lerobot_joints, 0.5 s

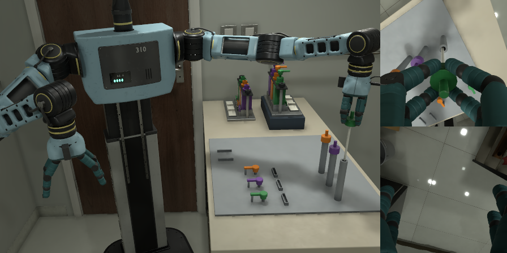R joints 55 45 -44 105 70 -114 -44, 471 -231 247, 0 0 -100, 0 100 0, 112, tips 19 -66 131, 19 66 131, -19 66 131, -19 -66 131. L joints 84 54 -60 42 69 -104 113, 536 546 294, 0 0 -100, 62 -78 0, 3, tips 19 9 130, 19 -10 130, -19 -11 130, -19 11 130. Torso joints 788. Base. Camera 1243 -187 720, -86 29 -43, 34 94 -4
{"right_j1.pos": 55.2, "right_j2.pos": 45.0, "right_j3.pos": -44.0, "right_j4.pos": 105.0, "right_j5.pos": 70.2, "right_j6.pos": -113.8, "right_j7.pos": -44.0, "right_grip.pos": 100, "right_thumb_x.pos": 18.6, "right_thumb_y.pos": -65.9, "right_thumb_z.pos": 131.2, "right_index_x.pos": 18.6, "right_index_y.pos": 65.7, "right_index_z.pos": 131.2, "right_middle_x.pos": -18.6, "right_middle_y.pos": 65.7, "right_middle_z.pos": 131.2, "right_ring_x.pos": -18.6, "right_ring_y.pos": -65.7, "right_ring_z.pos": 131.2, "left_j1.pos": 84.0, "left_j2.pos": 53.9, "left_j3.pos": -59.7, "left_j4.pos": 42.5, "left_j5.pos": 68.6, "left_j6.pos": -103.9, "left_j7.pos": 113.4, "left_grip.pos": 3, "left_thumb_x.pos": 19.4, "left_thumb_y.pos": 8.9, "left_thumb_z.pos": 130.3, "left_index_x.pos": 18.6, "left_index_y.pos": -10.5, "left_index_z.pos": 130.0, "left_middle_x.pos": -18.6, "left_middle_y.pos": -10.7, "left_middle_z.pos": 129.8, "left_ring_x.pos": -18.6, "left_ring_y.pos": 10.8, "left_ring_z.pos": 130.0, "t1.pos": 788.2, "forward.pos": 0.0, "left.pos": 0.0, "turn_left.pos": 0.0}

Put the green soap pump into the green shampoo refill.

{"right_j1.pos": 55.3, "right_j2.pos": 45.0, "right_j3.pos": -43.9, "right_j4.pos": 105.2, "right_j5.pos": 70.2, "right_j6.pos": -114.0, "right_j7.pos": -43.9, "right_grip.pos": 100, "right_thumb_x.pos": 18.6, "right_thumb_y.pos": -65.8, "right_thumb_z.pos": 131.2, "right_index_x.pos": 18.6, "right_index_y.pos": 65.7, "right_index_z.pos": 131.2, "right_middle_x.pos": -18.6, "right_middle_y.pos": 65.7, "right_middle_z.pos": 131.2, "right_ring_x.pos": -18.6, "right_ring_y.pos": -65.7, "right_ring_z.pos": 131.2, "left_j1.pos": 84.2, "left_j2.pos": 63.1, "left_j3.pos": -61.2, "left_j4.pos": 58.0, "left_j5.pos": 74.9, "left_j6.pos": -108.1, "left_j7.pos": 123.9, "left_grip.pos": 0, "left_thumb_x.pos": 17.4, "left_thumb_y.pos": 0.9, "left_thumb_z.pos": 126.2, "left_index_x.pos": 19.6, "left_index_y.pos": 2.6, "left_index_z.pos": 124.0, "left_middle_x.pos": -17.6, "left_middle_y.pos": 2.3, "left_middle_z.pos": 123.8, "left_ring_x.pos": -18.1, "left_ring_y.pos": -2.2, "left_ring_z.pos": 123.6, "t1.pos": 787.2, "forward.pos": 0.0, "left.pos": 0.0, "turn_left.pos": 0.0}
